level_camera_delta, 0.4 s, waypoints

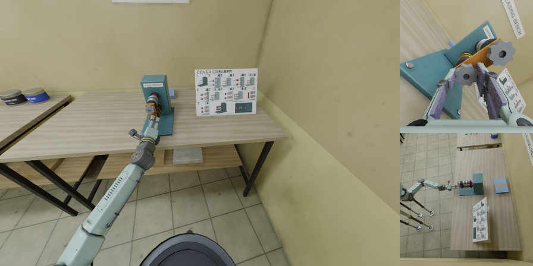R -248 413 576, -11 0 99, 57 -82 6, 42. Base. Head -12 40. Camera 508, 0 64 76, 100 0 0

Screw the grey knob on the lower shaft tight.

R500500500498500513490
